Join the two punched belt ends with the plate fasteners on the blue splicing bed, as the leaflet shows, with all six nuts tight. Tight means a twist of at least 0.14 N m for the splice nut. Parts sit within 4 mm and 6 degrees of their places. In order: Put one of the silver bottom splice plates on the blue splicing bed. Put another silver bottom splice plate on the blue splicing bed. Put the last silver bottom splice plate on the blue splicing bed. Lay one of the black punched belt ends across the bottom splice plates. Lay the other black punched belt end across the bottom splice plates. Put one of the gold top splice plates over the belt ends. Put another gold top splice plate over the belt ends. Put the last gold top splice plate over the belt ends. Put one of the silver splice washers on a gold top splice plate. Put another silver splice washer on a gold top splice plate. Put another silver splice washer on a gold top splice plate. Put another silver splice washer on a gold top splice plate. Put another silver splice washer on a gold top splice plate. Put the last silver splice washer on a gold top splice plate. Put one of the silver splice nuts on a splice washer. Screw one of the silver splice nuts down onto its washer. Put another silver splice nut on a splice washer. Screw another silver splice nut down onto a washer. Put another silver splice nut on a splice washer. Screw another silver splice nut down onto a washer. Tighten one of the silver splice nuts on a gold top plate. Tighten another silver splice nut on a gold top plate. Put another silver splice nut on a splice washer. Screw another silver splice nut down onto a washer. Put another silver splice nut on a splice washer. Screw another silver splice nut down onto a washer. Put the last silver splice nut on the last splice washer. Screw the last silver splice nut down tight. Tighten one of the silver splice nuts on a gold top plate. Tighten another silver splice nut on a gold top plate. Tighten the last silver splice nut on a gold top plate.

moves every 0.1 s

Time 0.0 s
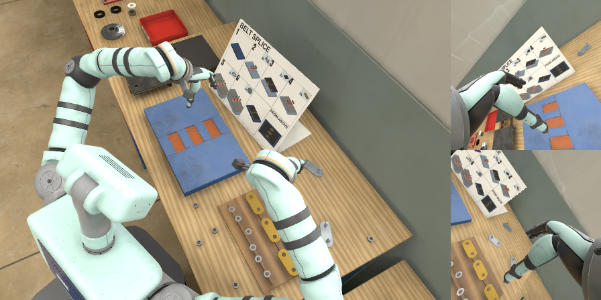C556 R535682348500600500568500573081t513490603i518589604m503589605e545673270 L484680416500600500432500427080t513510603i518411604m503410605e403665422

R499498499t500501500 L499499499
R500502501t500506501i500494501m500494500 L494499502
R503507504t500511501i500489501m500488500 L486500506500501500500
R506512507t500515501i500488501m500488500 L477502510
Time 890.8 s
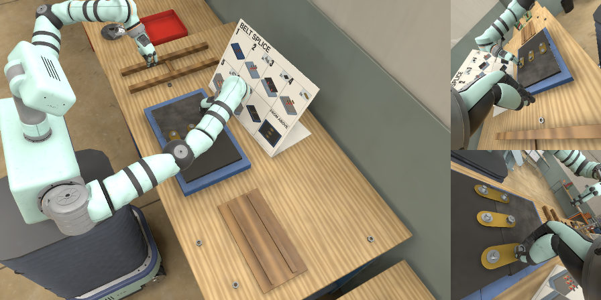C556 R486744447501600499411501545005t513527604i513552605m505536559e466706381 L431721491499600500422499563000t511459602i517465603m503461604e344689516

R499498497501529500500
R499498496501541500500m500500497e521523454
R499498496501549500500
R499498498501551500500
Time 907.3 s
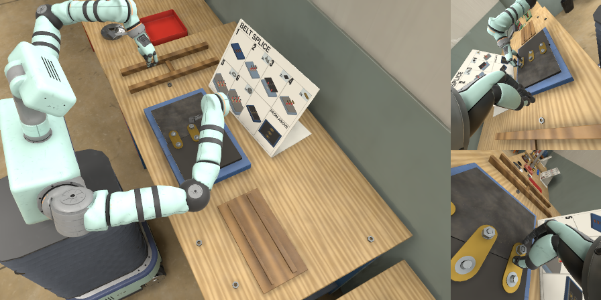C556 R486744446501600499482501598019t513518604i513561605m505537563e478713355 L431721491499600500422499563000t511459602i517465603m503461604e344689516

R499498499500448501500
R499499499500450500500
R499499499500458500500
R499498499500469499500
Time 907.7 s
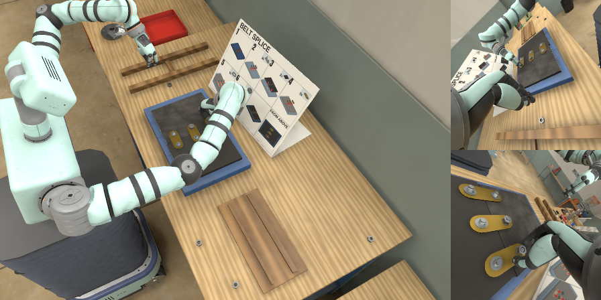C556 R486744446499600501415499553019t513518604i513561605m505537563e470709374 L431721491499600500422499563000t511459602i517465603m503461604e344689516

R498498498499483499500
hold
hold
R499499497500500499500
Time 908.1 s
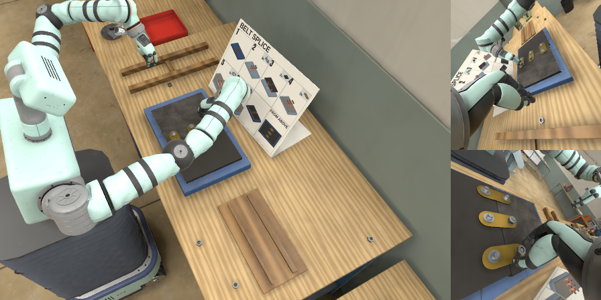C556 R486744446500600500408500540019t513518604i513561605m505537563e466706381 L431721491499600500422499563000t511459602i517465603m503461604e344689516

hold
R498498498
hold
hold
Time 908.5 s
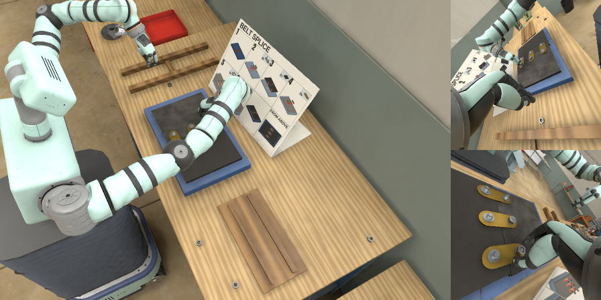C556 R486744447500600500408500540019t513518604i513561605m505537563e466706381 L431721491499600500422499563000t511459602i517465603m503461604e344689516

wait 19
Rt500504500i500496500
hold
Rt500504500
Rt500504500i500496500
hold
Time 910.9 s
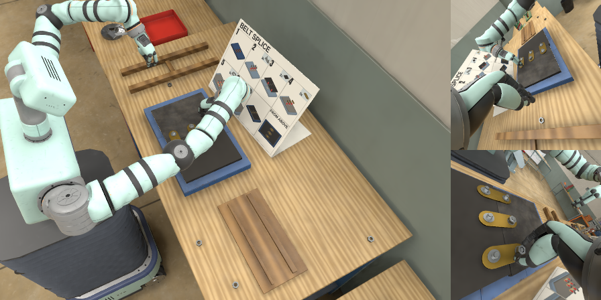C556 R486744446500600500408500540012t513523604i513557605m506537563e466706381 L431721491499600500422499563000t511459602i517465603m503461604e344689516

Rt500504500i500497500
Ri500496500
Rt500503500
Rt500499500i500496500
Ri500498500
Rt500504499i500497499m500500499
Rt500509498i501493498m500500497
